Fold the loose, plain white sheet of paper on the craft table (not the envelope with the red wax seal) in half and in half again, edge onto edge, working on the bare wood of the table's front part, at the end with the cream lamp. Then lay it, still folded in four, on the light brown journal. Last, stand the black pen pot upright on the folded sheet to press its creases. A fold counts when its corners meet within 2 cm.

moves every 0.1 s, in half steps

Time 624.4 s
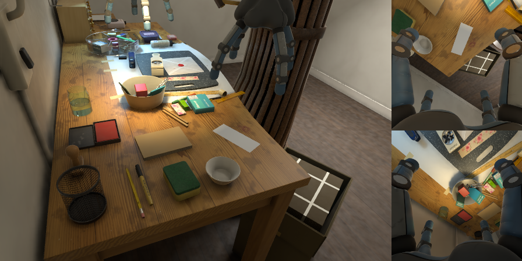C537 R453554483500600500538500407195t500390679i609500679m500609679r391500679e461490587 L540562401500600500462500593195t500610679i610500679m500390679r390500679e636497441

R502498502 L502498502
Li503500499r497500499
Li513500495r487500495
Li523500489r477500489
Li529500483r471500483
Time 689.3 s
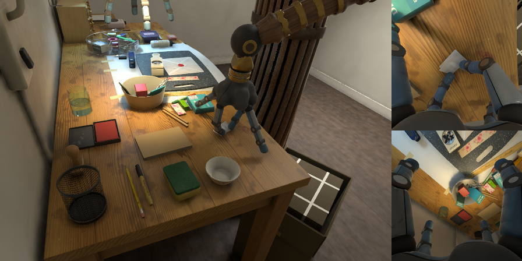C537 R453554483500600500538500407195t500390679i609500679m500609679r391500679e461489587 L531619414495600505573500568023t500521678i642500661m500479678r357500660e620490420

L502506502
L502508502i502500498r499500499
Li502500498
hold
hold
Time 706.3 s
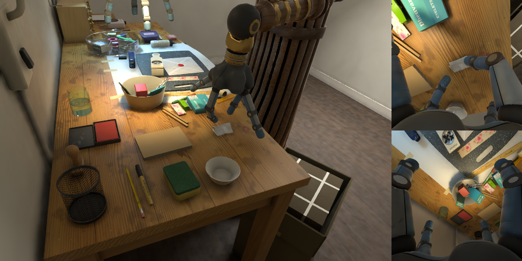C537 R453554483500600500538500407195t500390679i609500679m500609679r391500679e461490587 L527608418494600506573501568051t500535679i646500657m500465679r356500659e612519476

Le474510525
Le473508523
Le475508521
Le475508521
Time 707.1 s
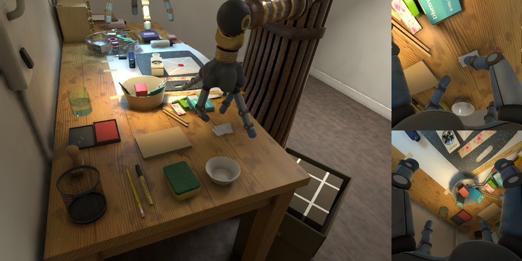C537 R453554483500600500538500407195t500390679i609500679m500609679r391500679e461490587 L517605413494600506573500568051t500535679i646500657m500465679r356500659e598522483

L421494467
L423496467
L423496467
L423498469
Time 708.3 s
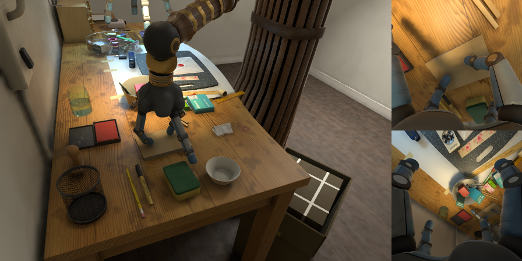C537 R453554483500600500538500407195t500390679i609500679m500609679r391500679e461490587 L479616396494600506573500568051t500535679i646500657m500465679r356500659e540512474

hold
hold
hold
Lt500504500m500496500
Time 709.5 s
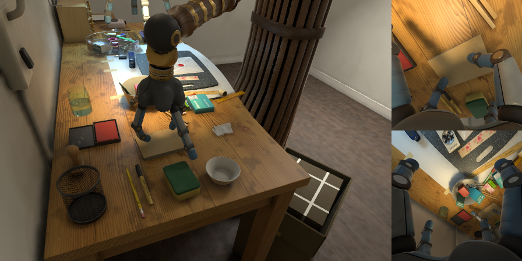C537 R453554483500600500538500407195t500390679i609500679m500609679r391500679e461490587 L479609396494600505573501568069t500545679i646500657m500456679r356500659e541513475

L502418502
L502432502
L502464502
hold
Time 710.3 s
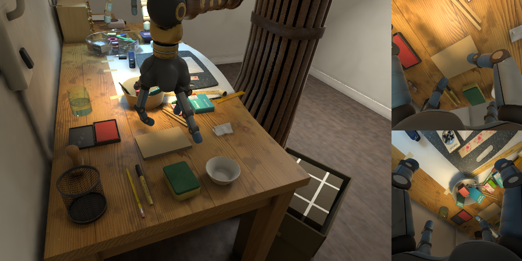C537 R452555483500600500538500407195t500390679i609500679m500609679r391500679e461490587 L485599399496600506576500565068t500544679i646500657m500456679r356500659e546516479

L604502540500524498500
L603502542502526498500
L602506540502526498500
L600508540502526498500
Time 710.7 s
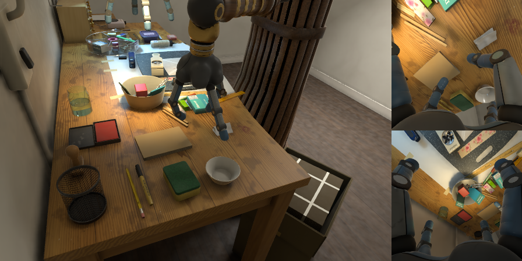C537 R453554483500600500538500407195t500390679i609500679m500609679r391500679e461490587 L507600407498600506587499549068t500544679i646500657m500456679r356500659e572522483

L598514539505526497500
L594526538505524497500
L577552531502516498500e580496497
L555574522502508500500
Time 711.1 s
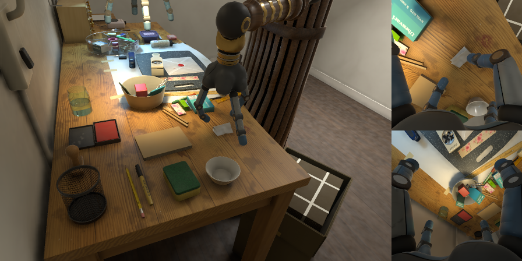C537 R453554483500600500538500407195t500390679i609500679m500609679r391500679e461490587 L525609414501600508594496535068t500544679i646500657m500456679r356500659e595522484

L528570514
L509552506
L502526502
L502506502
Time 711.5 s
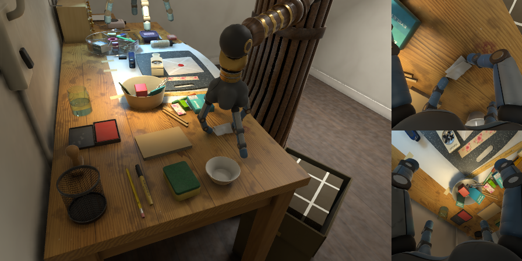C537 R453554483500600500538500407195t500390679i609500679m500609679r391500679e461490587 L527619415500600509594497534068t500544679i646500657m500456679r356500659e596522484

hold
hold
L502500502t500498500m500501500
L502500502500498500500i497500502m500503499r500500499
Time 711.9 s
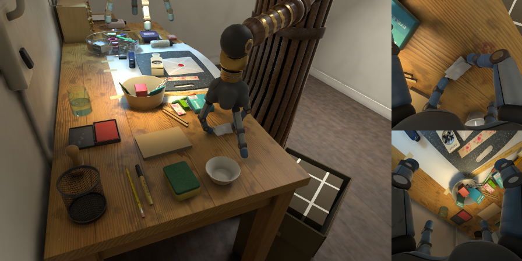C537 R453554483500600500538500407195t500390679i609500679m500609679r391500679e461490587 L528619415500600509594497535067t500543679i646500657m500457679r356500659e596522484

Li495500504r501500501
Lt500499499i494500505m500503499r502500502
Li495500504m500502500r501500500
Li496500504r501500500
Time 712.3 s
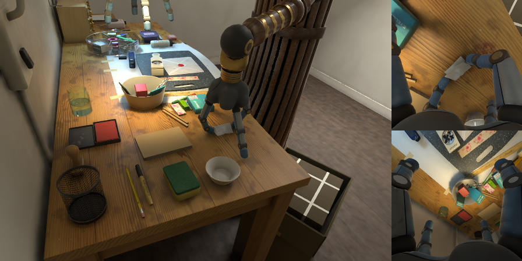C537 R453554483500600500538500407195t500390679i609500679m500609679r391500679e461490587 L528619416500600509593497535062t500541678i640500663m500459678r359500662e596522484

Lt500499500i497500503
Lr503500503
Li501500499r504500503
Lm500501500
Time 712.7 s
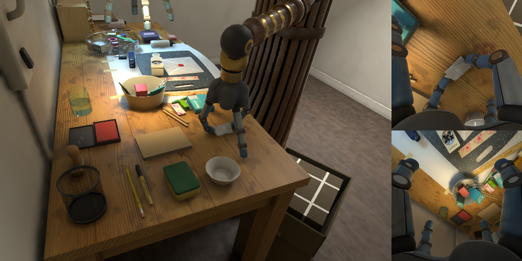C537 R453554483500600500538500407195t500390679i609500679m500609679r391500679e461490587 L528619416500600509594497535061t500541678i638500665m500460678r362500665e596522484

Lr501500501
Lr500500499
Lr501500500
Lt500499500r501500500
hold
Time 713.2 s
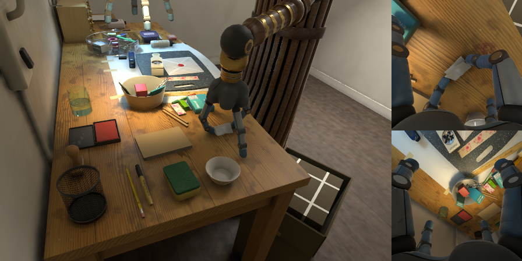C537 R453554483500600500538500407195t500390679i609500679m500609679r391500679e461490587 L528619416500600509594497535059t500540678i637500665m500461678r363500665e596522484

Lr499500500
Lm500501500
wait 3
Lt500500501i509500492m500500501r491500493
Lt500500501i508500493m500501500r493500494
Lt500499500i506500495r498500498
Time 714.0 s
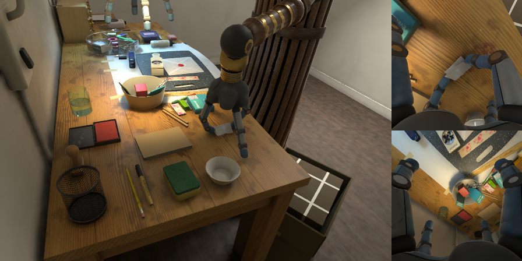C537 R453554483500600500538500407195t500390679i609500679m500609679r391500679e461490587 L528619416500600509594497535058t500540679i640500663m500462678r356500660e596522484

Li502500498m500502500r502500501
Li501500499r499500499
Lt500499500r496500497
Li502500499r496500497
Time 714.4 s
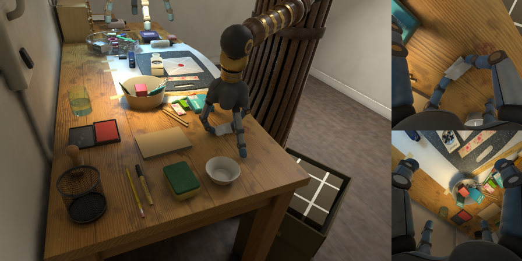C537 R453554483500600500538500407195t500390679i609500679m500609679r391500679e461490587 L528619416500600509594497535056t500539678i639500664m500463678r362500665e596522484

Lt500499500m500501500
Lt500499500
Li499500500
L502494502t500499500i497500502m500501500
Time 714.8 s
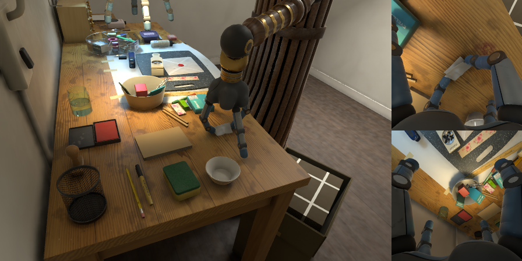C537 R453554483500600500538500407195t500390679i609500679m500609679r391500679e461490587 L528619416500600509594497535054t500538678i640500663m500464678r359500662e596522484

L500490502t500499500i496500503m500502500
L498478502
L496466501t500499500
L490460498500492500500t500498500
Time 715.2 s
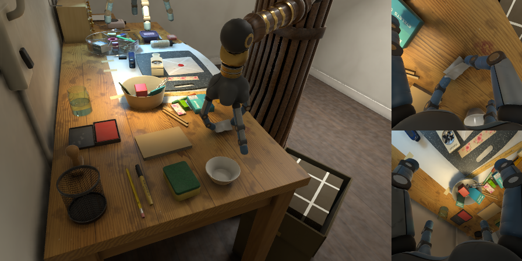C537 R453554483500600500538500407195t500390679i609500679m500609679r391500679e461490587 L527614415500600509594497535052t500537678i636500665m500465678r359500662e597522484

L479460492500482500500m500501500
L453466480500480500500m500502500
L431476471500480500500
L419486466500480500500t500498499
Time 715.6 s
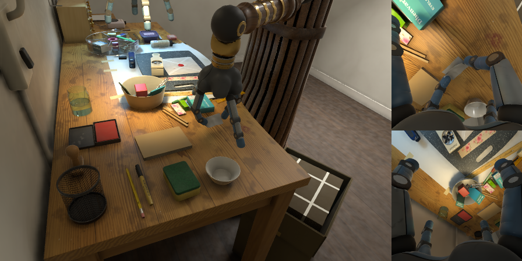C537 R453554483500600500538500407195t500390679i609500679m500609679r391500679e461490587 L517607411498600509587497548050t500536679i636500665m500466678r359500662e585523484

L418492464498480498500m500502499
L418496464498480498500
L420496465498480500500t500499500
L422498465498480500500
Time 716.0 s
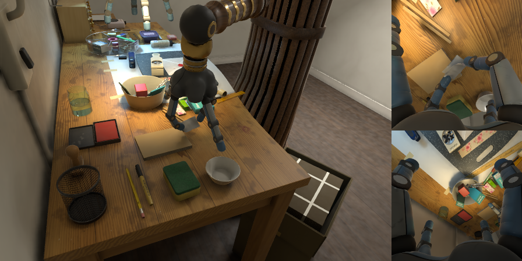C537 R453554483500600500538500407195t500390679i609500679m500609679r391500679e461490587 L499607402498600510579496561047t500534678i636500665m500467678r359500662e559520481

L419502466498480500500
L423514469496484499500
L434524476496488501500e421464467
L459528491
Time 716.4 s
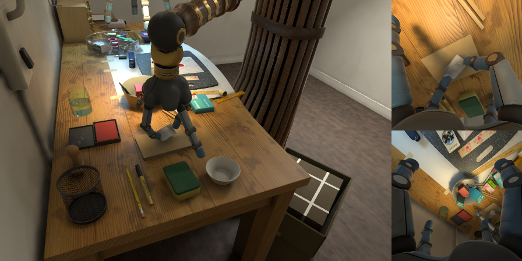C537 R453554483500600500538500407195t500390679i609500679m500609679r391500679e461490587 L482610395497600509570496571047t500534678i636500665m500467678r359500662e540512473

L482526506
L498520510i501500499
L501512506498500500500
L499506504
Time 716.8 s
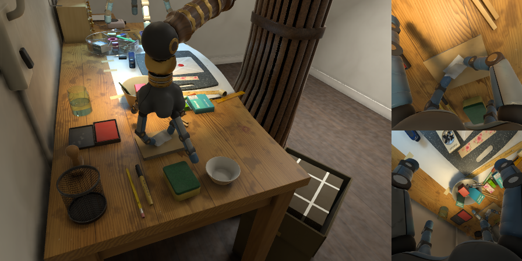C537 R453554483500600500538500407195t500390679i609500679m500609679r391500679e461490587 L480615396497600508570496571047t500534678i637500665m500467678r359500662e538511472

hold
hold
hold
hold
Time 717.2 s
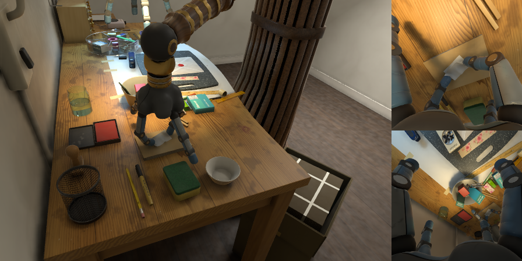C537 R453554483500600500538500407195t500390679i609500679m500609679r391500679e461490587 L479616396497600508570496571047t500534678i637500665m500467678r359500662e537511472

Lt500503500i503500498m500497500r498500498
Lt500508501i506500495m500491501r496500497
Lt500511501i508500493m500488501r495500496
Lm500489501
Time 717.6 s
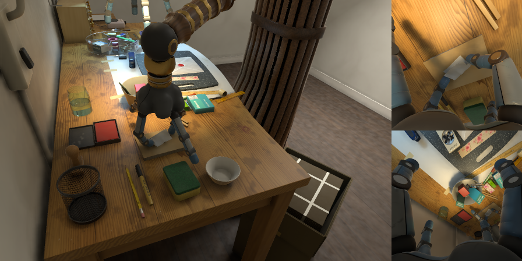C537 R453554483500600500538500407195t500390679i609500679m500609679r391500679e461490587 L479616396497600508570497571063t500543679i643500660m500460678r356500659e537511472

Li504500497m500491501r497500497
Lm500493501
Lm500494501r497500497
L502494502t500502500m500493501
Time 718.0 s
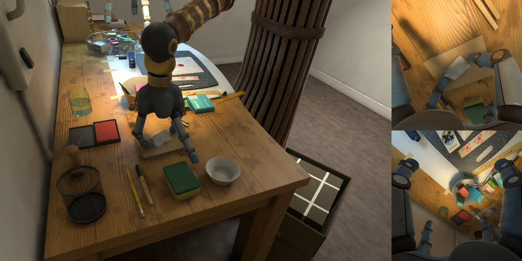C537 R453554483500600500538500407195t500390679i609500679m500609679r391500679e461490587 L479616396497600508570497571072t500545679i646500657m500454678r357500660e537511472

L502470502t500503500m500493501
L502442502m500497500
L502432502t500504500m500498500
L501434504
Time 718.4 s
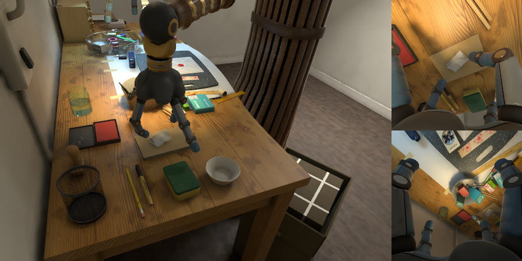C537 R453554483500600500538500407195t500390679i609500679m500609679r391500679e461490587 L479604396497600507570497571081t500550679i646500658m500449679r357500660e540512475

L502438502t500505500m500497500
L502442502m500498500
L502462502
hold
